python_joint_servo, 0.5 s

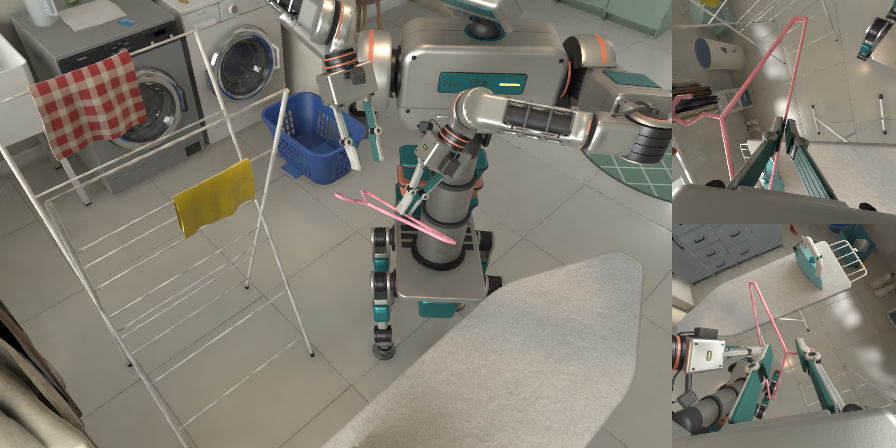R joints 3 133 25 119 -60 69 -16, 453 -283 1332, 40 29 -87, 56 -83 -1, 41. L joints 102 2 -85 105 -124 82 -80, 423 -184 1161, 26 -45 -85, -20 84 -51, 7. Torso joints 372. Camera 1284 -295 2013, -68 -4 -73, -5 100 0
right.servo_j([0.047, 2.327, 0.429, 2.080, -1.047, 1.197, -0.271])
right.gripper.move(0.041)
left.servo_j([1.785, 0.030, -1.485, 1.835, -2.158, 1.439, -1.397])
left.gripper.move(0.007)
torso.move(0.372)

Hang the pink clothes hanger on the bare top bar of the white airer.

right.servo_j([-0.125, 2.386, 0.553, 2.002, -1.047, 1.239, -0.304])
left.servo_j([1.838, -0.029, -1.467, 1.823, -2.111, 1.419, -1.552])
left.gripper.move(0.000)
torso.move(0.370)
